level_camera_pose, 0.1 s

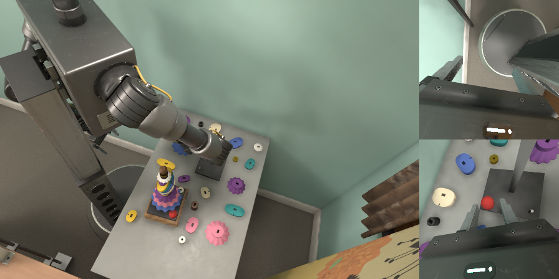R 78 1165 680, 69 72 6, 8 0 -100, 46. L -417 1296 763, 37 93 0, -40 16 -90, 110. Base. Camera 1967, 8 84 53, 100 -9 0
R519791420569572506508500400046 L396824441537593500460516410110 B500500500

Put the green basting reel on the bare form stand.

R519786407565576505506501400046
